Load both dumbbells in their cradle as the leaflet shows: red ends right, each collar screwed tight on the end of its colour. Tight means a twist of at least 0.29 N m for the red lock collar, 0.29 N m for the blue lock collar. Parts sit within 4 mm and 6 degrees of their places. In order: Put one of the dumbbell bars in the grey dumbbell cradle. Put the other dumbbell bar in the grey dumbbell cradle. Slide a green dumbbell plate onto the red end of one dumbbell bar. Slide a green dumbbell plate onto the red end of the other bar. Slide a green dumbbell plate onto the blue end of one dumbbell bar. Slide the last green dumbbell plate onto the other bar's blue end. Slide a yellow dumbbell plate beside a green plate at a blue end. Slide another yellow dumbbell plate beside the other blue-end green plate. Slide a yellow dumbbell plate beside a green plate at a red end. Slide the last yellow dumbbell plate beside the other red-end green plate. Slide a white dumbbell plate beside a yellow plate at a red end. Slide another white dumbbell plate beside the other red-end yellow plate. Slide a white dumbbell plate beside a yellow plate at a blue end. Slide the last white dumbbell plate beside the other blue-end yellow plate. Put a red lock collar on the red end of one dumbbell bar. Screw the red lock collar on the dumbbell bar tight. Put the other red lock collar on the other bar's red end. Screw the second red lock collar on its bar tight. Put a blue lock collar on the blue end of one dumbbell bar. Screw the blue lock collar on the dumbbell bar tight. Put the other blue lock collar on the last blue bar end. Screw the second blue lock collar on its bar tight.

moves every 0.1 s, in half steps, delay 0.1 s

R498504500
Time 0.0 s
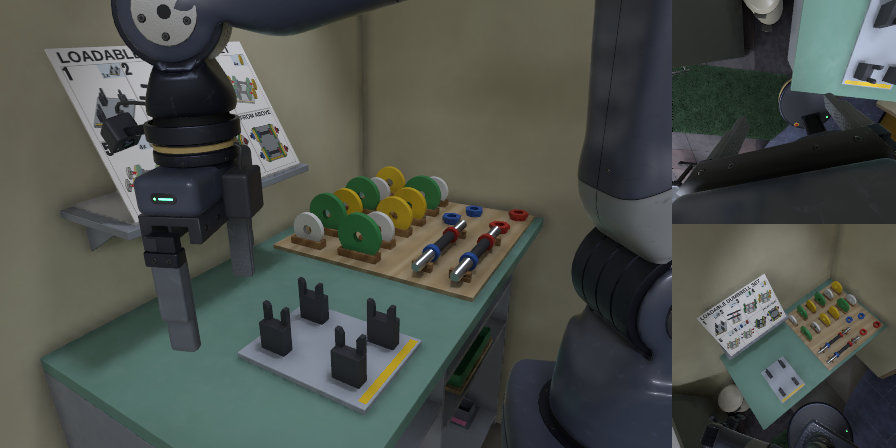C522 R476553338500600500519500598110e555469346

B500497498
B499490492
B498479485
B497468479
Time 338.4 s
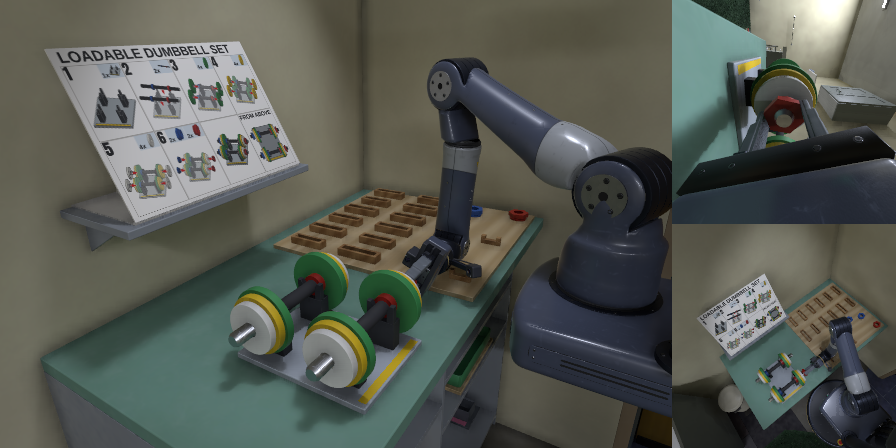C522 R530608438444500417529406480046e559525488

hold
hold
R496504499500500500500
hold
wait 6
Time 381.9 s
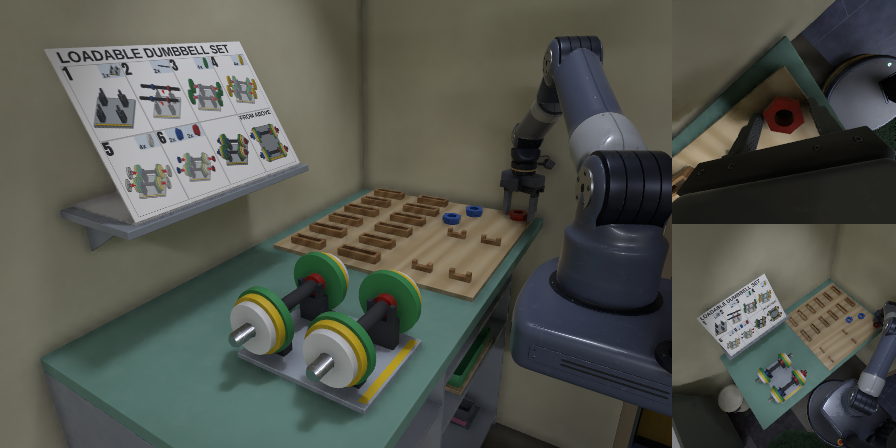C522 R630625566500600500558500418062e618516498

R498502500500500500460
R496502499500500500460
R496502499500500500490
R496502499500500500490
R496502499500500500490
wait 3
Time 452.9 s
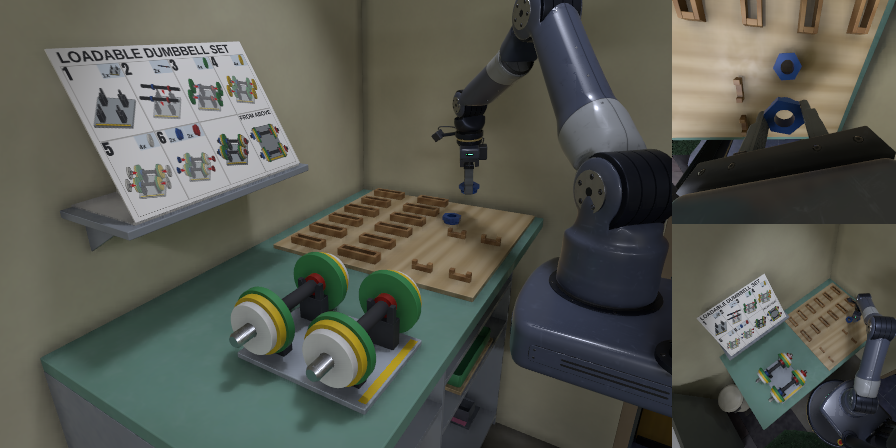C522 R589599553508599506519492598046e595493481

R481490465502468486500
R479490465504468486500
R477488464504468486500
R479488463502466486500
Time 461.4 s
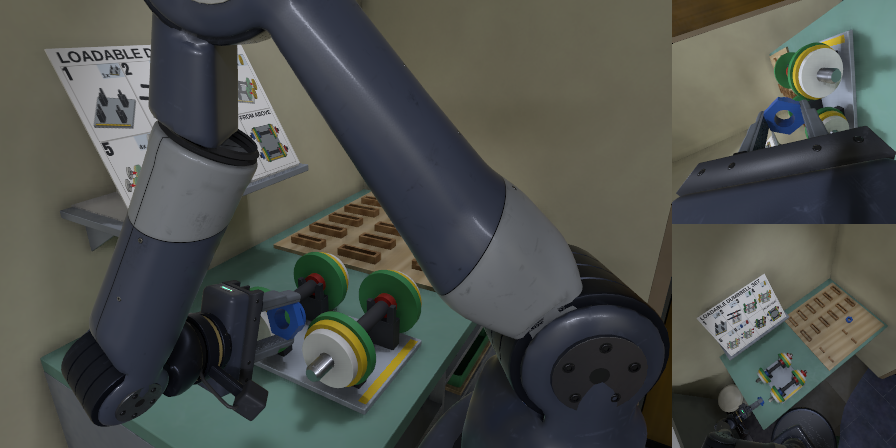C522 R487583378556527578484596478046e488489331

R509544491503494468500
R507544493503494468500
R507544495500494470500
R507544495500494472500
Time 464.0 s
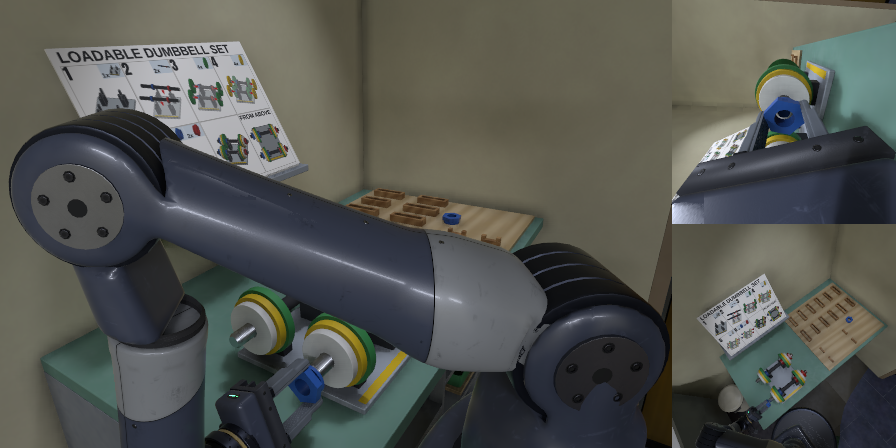C522 R491608378555501583527594481046e464524328

R501502504
R501502506
R505500509
R507500507
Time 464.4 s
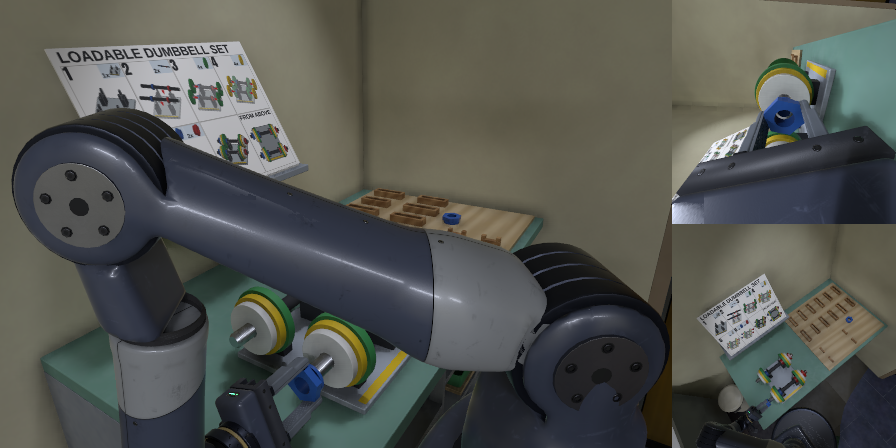C522 R491608379555501583527594481046e464524329

R507502507
R507502507
R509500507
R509500507
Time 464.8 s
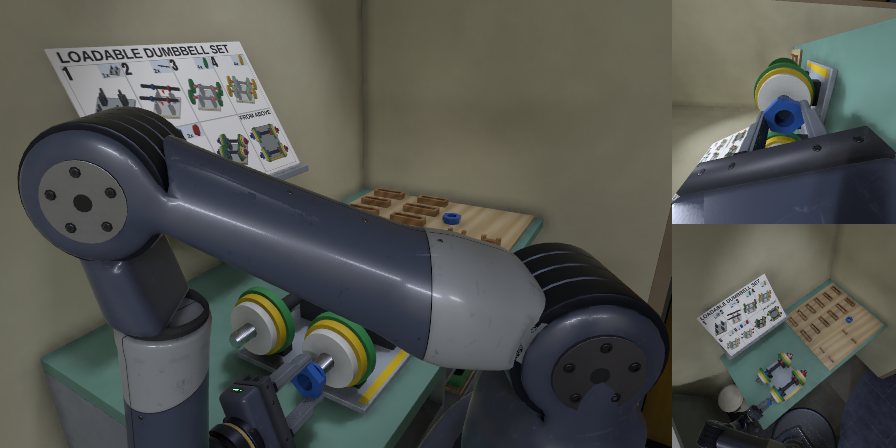C522 R492608380555501583527594481046e464524331

R507500507
R507502507500500500500
R507502507
R507502507
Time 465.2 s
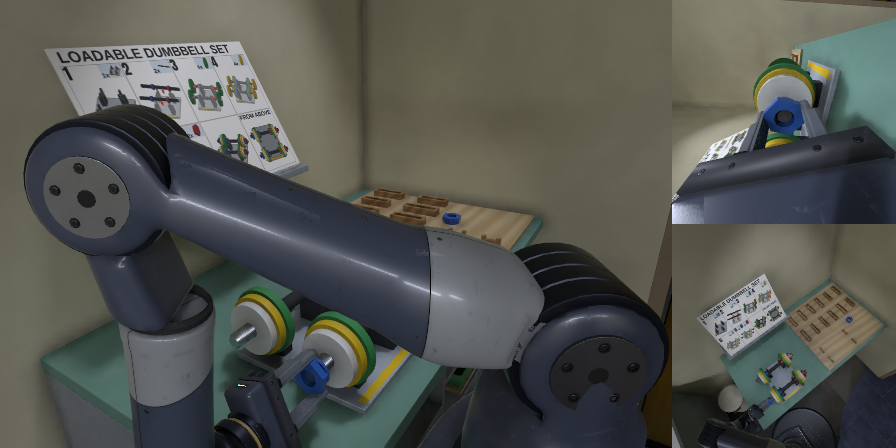C522 R493607382555501583527594481046e464524332

R507502507
R509502507
R509502507
R502502500
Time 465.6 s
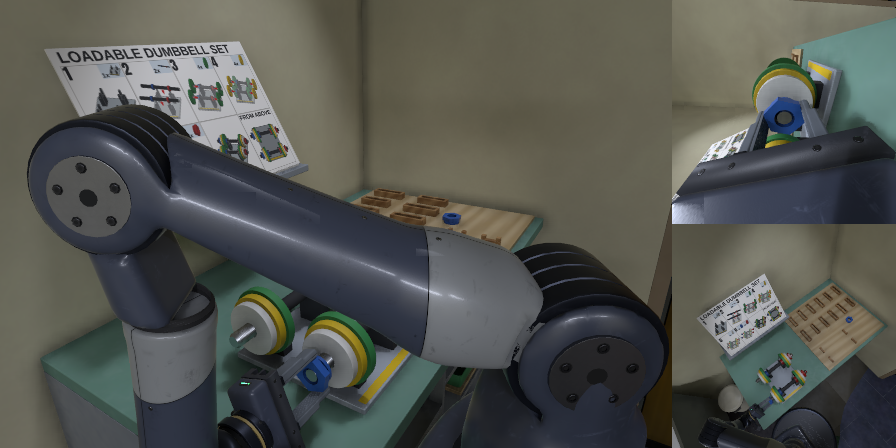C522 R494608383555501583528594481046e464524333

hold
R504502501
hold
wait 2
R504502501503500505500
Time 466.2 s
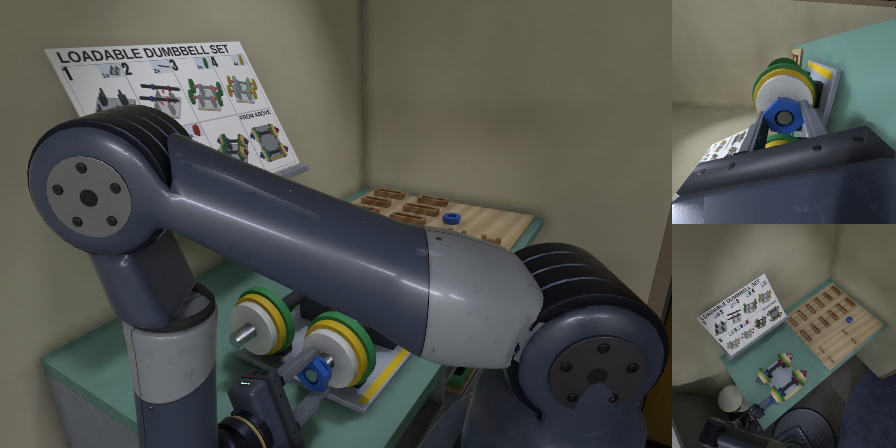C522 R494608383555501583528594481046e464524333

R504502501518500529500
R504502501536500556500
R506502501545502567500
R504502501546502570500
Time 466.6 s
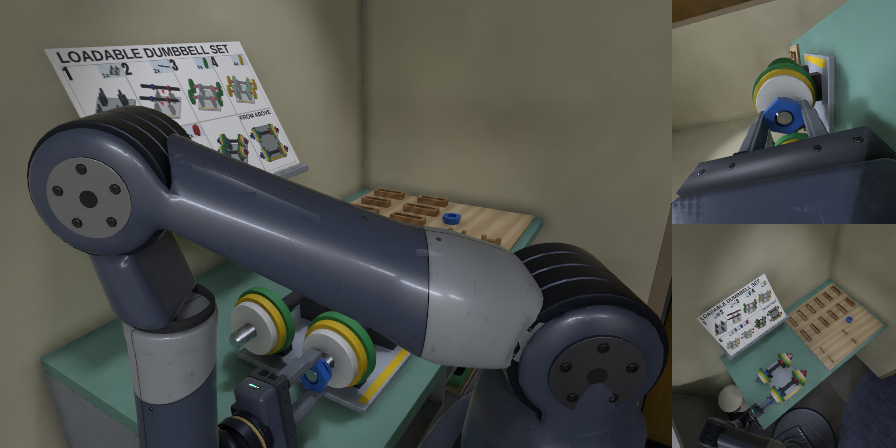C522 R494608383555501584501600499046e464524333

R504502501546502572500
R504502503546502572500
R504502503544502571500
R504502503544502569500
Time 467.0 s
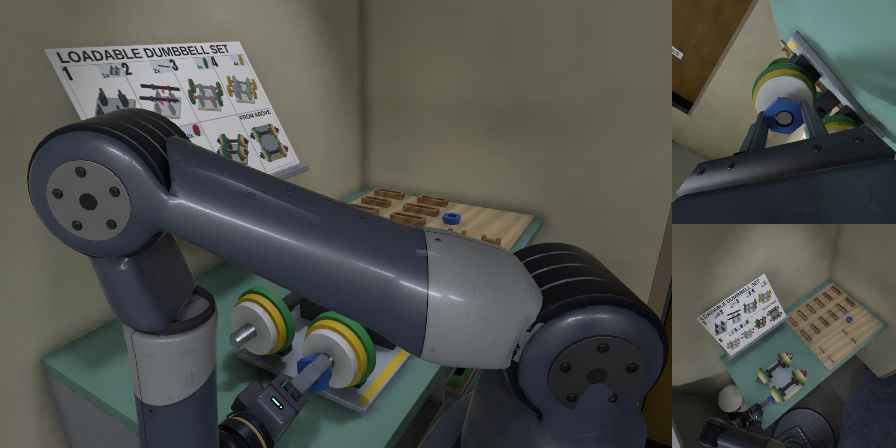C522 R494608383555500584452582531046e464524333

R504500501546502572500
R504500501546500572500
R504500503546500570500
R504500503546502570500
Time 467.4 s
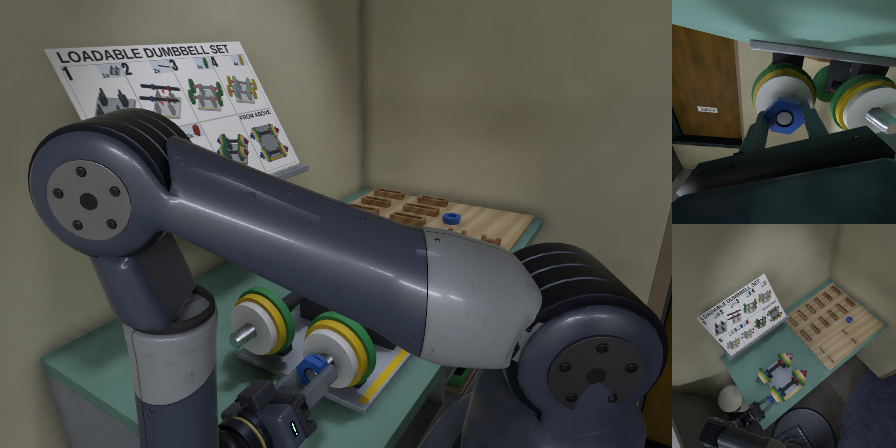C522 R494608383555501584421532552046e464524334

R504500503546502572500
R504500501544502571500
R504500501544502569500
R504500501546502572500
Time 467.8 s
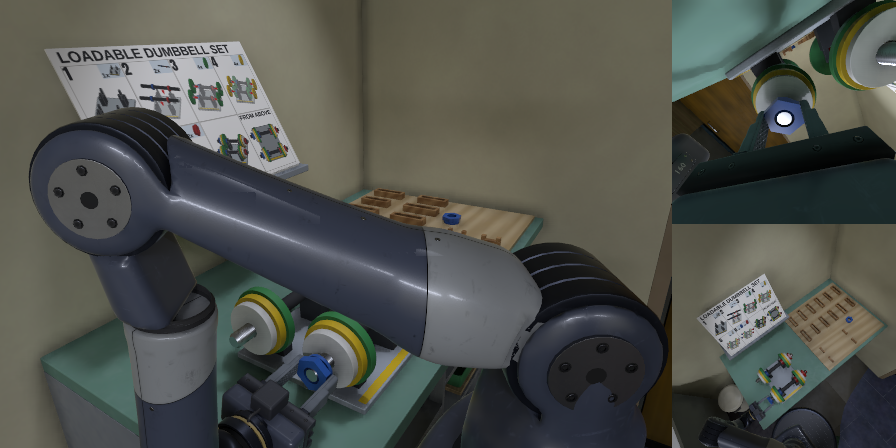C522 R493608383555501584420470553046e464524334

R506500501546502570500
R506500501546502570500
R506500501544502569500
R506500501543502567500
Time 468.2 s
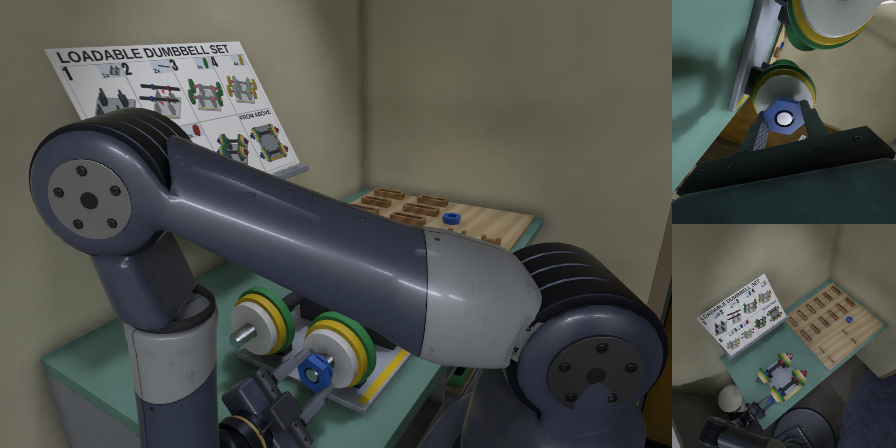C522 R493608384554500584450420533046e464524334

R506500501526502542500
R506500501508502515500
hold
hold
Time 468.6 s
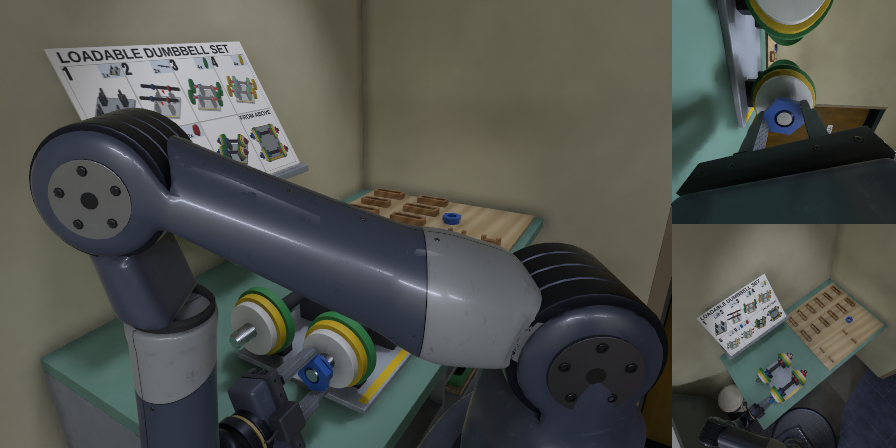C522 R493608384554500584472406518046e464524334

R502502500500500500515
hold
hold
hold
R502502500485502482500
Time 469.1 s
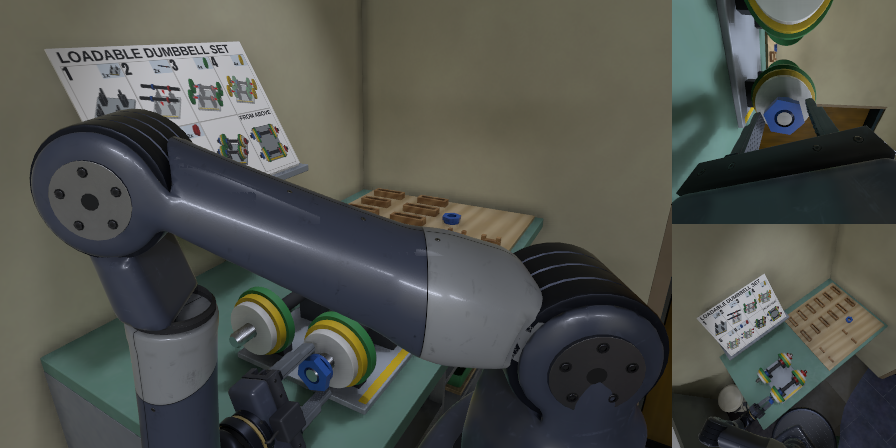C522 R493608384554500584472406518061e464525334

R504500499462502446500
R504500499447500421500
R504502499442498415500
R502502500442498413500
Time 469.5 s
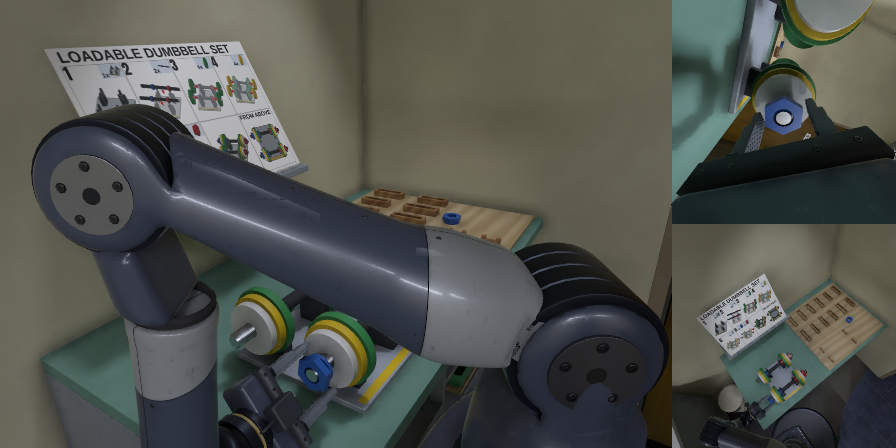C522 R494608384555501583443427539061e464524334

R502500500444498413500
R502502500442500413500
R502502500442500413500
R502502500442498413500
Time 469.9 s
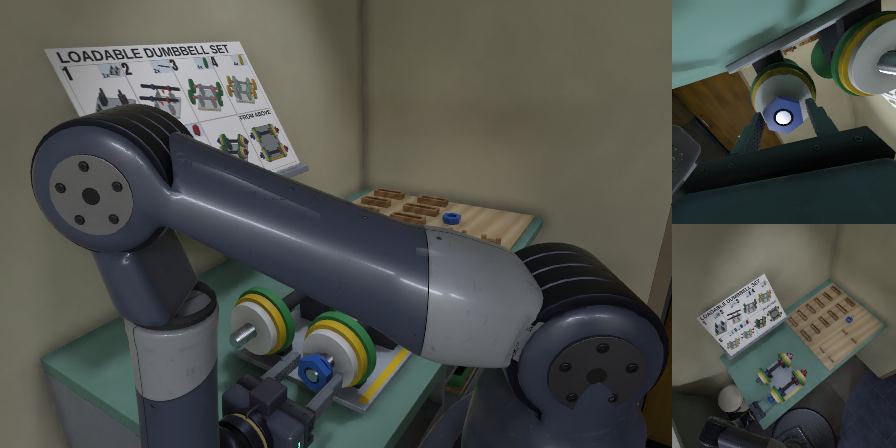C522 R494608384555501583417497555061e464524334

R502502498442498413500
R502502498442498413500
R502502500442498413500
R502500500442500413500
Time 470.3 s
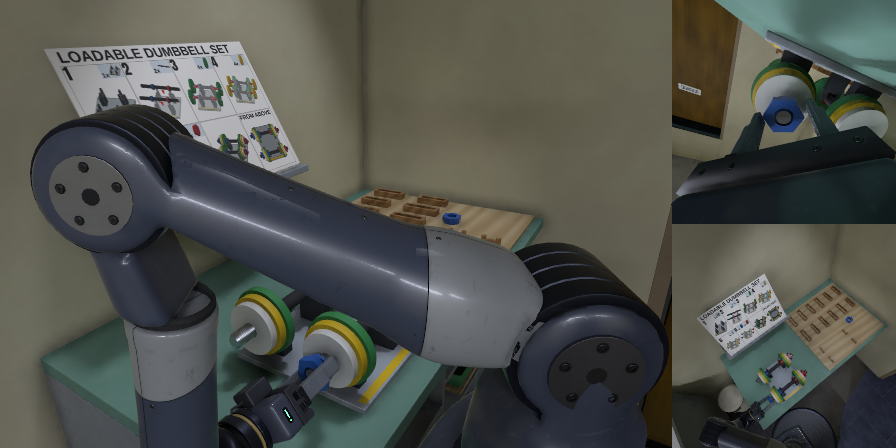C522 R493608383555501584439569539061e464524334

R502500500442500413500
R502502500444498415500
R502502498444498415500
R502502498455500433500
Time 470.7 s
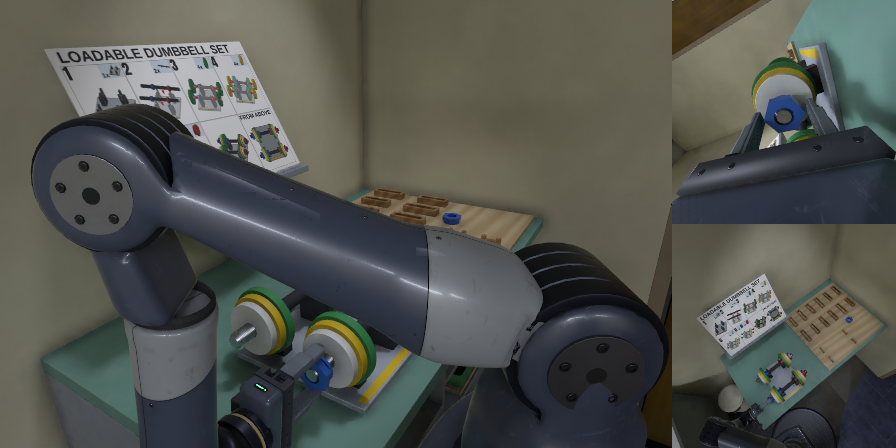C522 R493608384555501583497600501061e464524334

R502500500477500466500
hold
hold
R502502500502500502460
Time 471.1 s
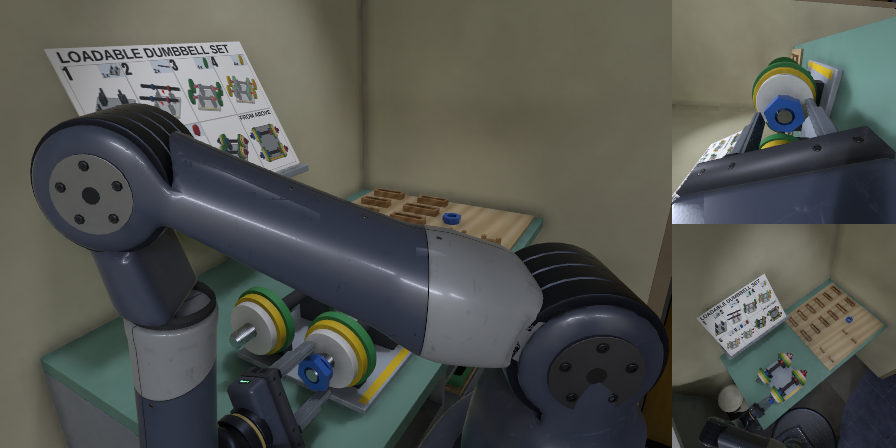C522 R493607383555501583528594480061e464524334

R502502500502500502460
R502502500500500500460
R504502501500500500460
R502500500500500500490
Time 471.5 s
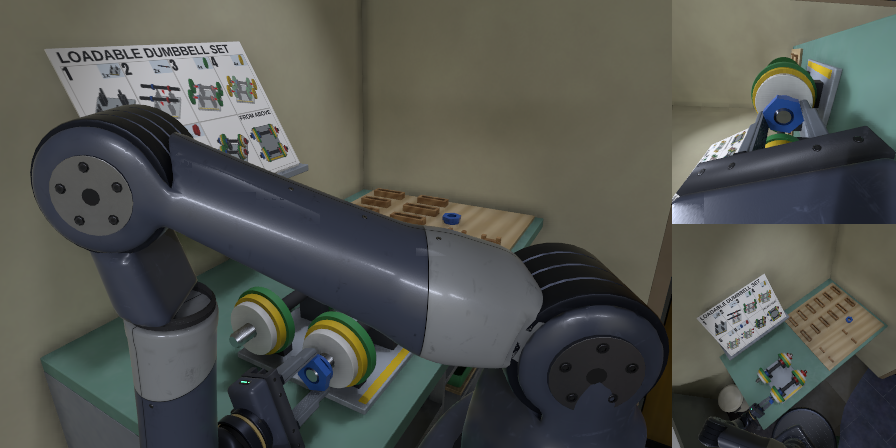C522 R493608383555501583528594481047e464524334

R502500500500500500490
R502500500500500500490
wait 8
R502498500525500536500
R504498501548500572500
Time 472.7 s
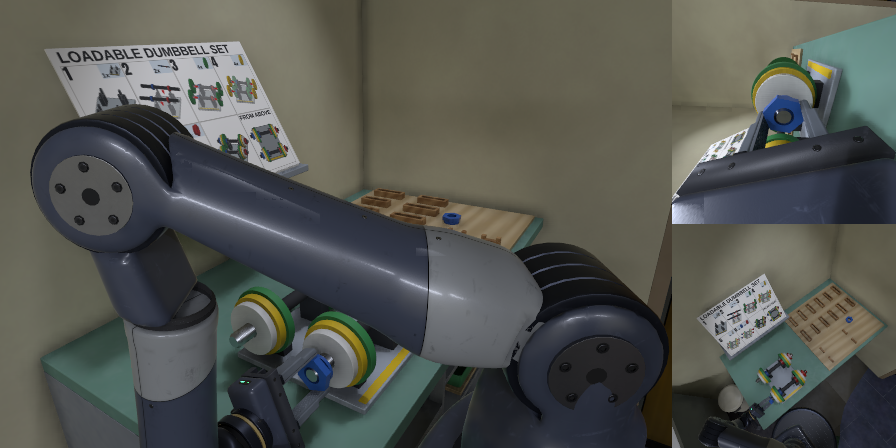C522 R493608383555501583524595483046e464524334

R504498501556502585500
R504498503558502587500
R504498501558502587500
R504498501558502587500
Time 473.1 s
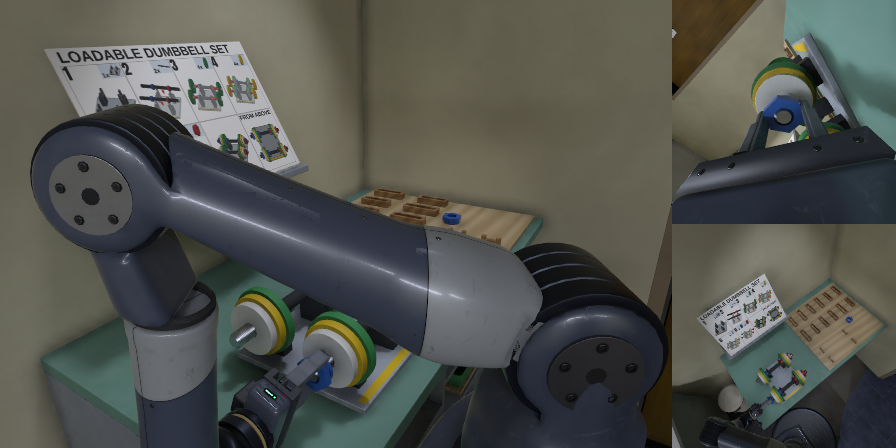C522 R493608384555501584462590524046e464524334

R504498501557502589500
R504498501557502589500
R504500501558502587500
R504500501558502587500
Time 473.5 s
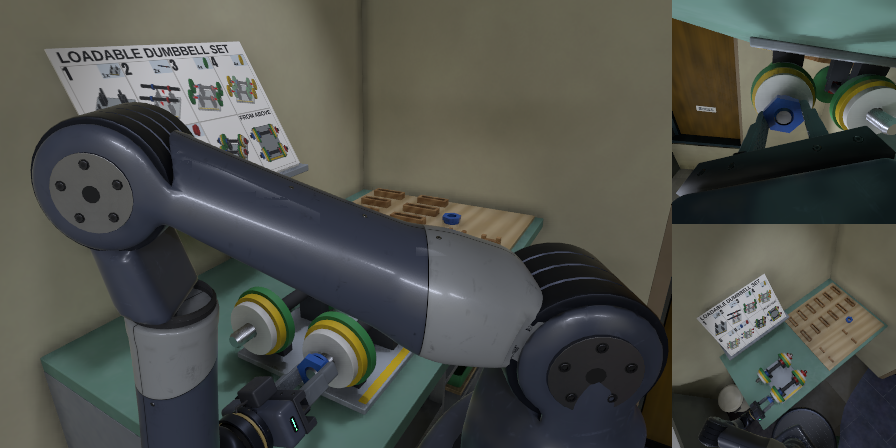C522 R494608384555501584421532552046e464523334

R504500501558502587500
R504500501558502587500
R502500500557502589500
R502500500557502589500
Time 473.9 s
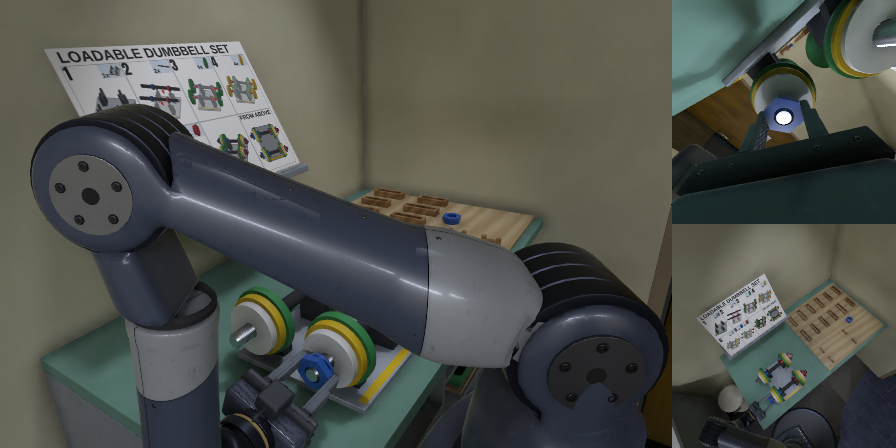C522 R494608384554501584425455549046e464524334

R502500500558504587500
R502500500552504583500
R502500500533502551500
R502500500511500520500
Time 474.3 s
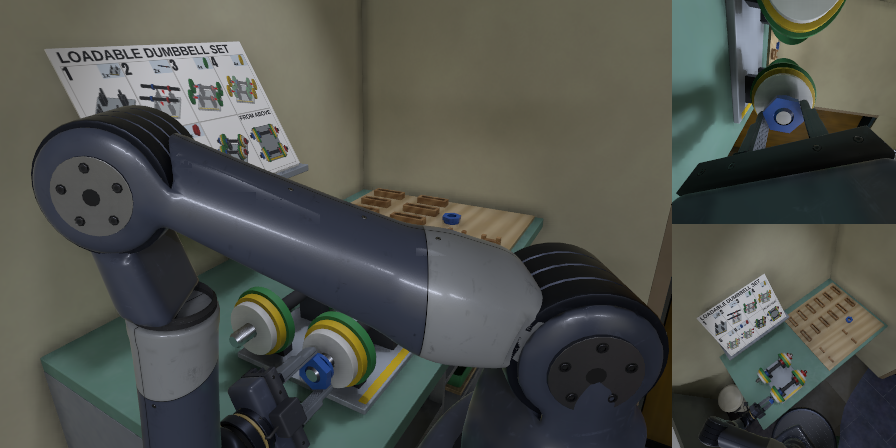C522 R494608384555500584469407521046e464524334

hold
hold
R502500500500500502515
hold
hold
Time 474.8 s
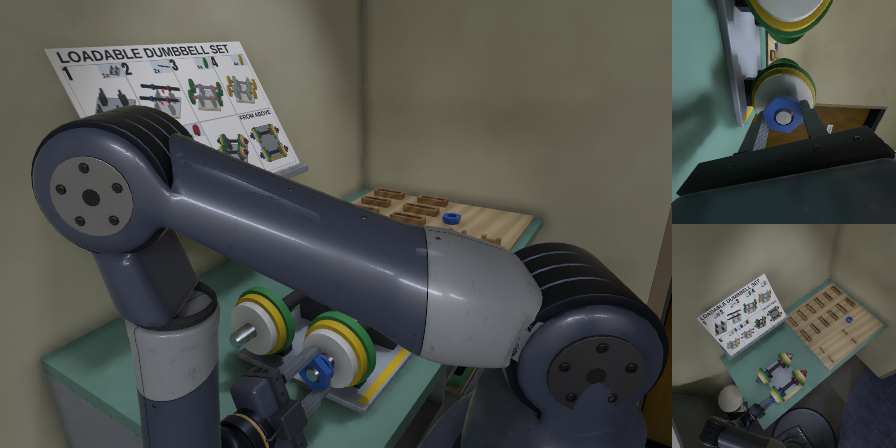C522 R494608384555500584472406519046e464524334

R502502500498500500500
R502502500495500493500
R502502500475500464500
R502502500453500432500
